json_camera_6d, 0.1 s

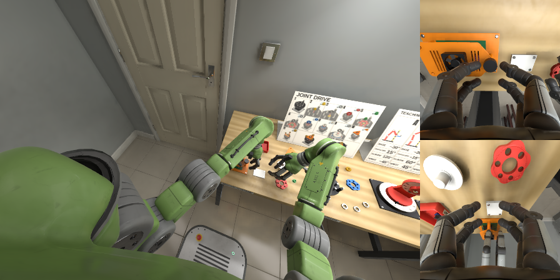R 321 149 706, -43 43 79, -33 74 -58, 31, tips 19 -24 147, 18 24 146, -18 23 146, -18 -23 147. L 188 121 726, -3 68 74, 94 27 -21, 32, tips 18 24 147, 18 -24 147, -18 -25 147, -18 25 147. Base. Camera 708, 0 -62 -79
{"right": {"position": [0.321, 0.149, 0.706], "rotation": [0.842, 0.509, 0.179, -0.327, 0.745, -0.582], "gripper": 0.031, "thumb": [0.019, -0.024, 0.147], "index": [0.018, 0.024, 0.146], "middle": [-0.018, 0.023, 0.146], "ring": [-0.018, -0.023, 0.147]}, "left": {"position": [0.188, 0.121, 0.726], "rotation": [0.341, -0.685, 0.643, 0.940, 0.270, -0.210], "gripper": 0.032, "thumb": [0.018, 0.024, 0.147], "index": [0.018, -0.024, 0.147], "middle": [-0.018, -0.025, 0.147], "ring": [-0.018, 0.025, 0.147]}, "base": [0.000, 0.000, 0.000]}

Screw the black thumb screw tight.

{"right": {"position": [0.320, 0.149, 0.706], "rotation": [0.843, 0.508, 0.178, -0.327, 0.745, -0.581], "gripper": 0.031, "thumb": [0.019, -0.024, 0.147], "index": [0.018, 0.024, 0.147], "middle": [-0.018, 0.023, 0.146], "ring": [-0.018, -0.023, 0.146]}, "left": {"position": [0.188, 0.121, 0.726], "rotation": [0.345, -0.685, 0.642, 0.938, 0.273, -0.213], "gripper": 0.030, "thumb": [0.018, 0.021, 0.147], "index": [0.018, -0.022, 0.147], "middle": [-0.018, -0.022, 0.147], "ring": [-0.018, 0.022, 0.147]}, "base": [0.000, 0.000, 0.000]}
